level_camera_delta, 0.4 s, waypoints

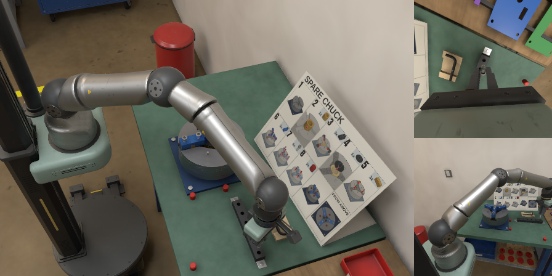R 157 1048 508, 0 100 0, -69 0 -72, 15. Base. Camera 1140, 1 78 63, 100 -1 0

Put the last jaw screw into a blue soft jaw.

R473444585500526501485 B500500500
